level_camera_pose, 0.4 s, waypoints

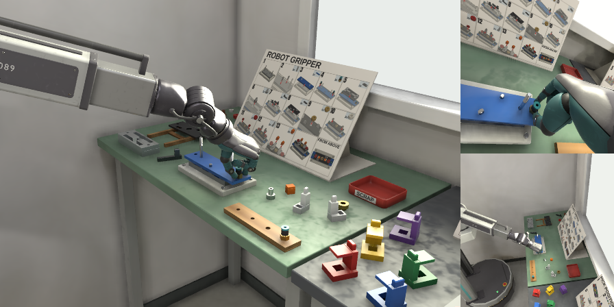R 21 479 1054, -7 97 22, 96 0 30, 0, tips 6 34 119, 16 64 122, 7 34 79, -8 30 71, -17 30 61. Base. Camera 529, 0 38 93, 100 0 0
R505620513493597522596500530000t500500500i500500500m500500500r500500500l500500500 B500500500

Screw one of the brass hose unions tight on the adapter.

R505613513493597522596500530008t506493502i500503500m500501504r500501503l500500504
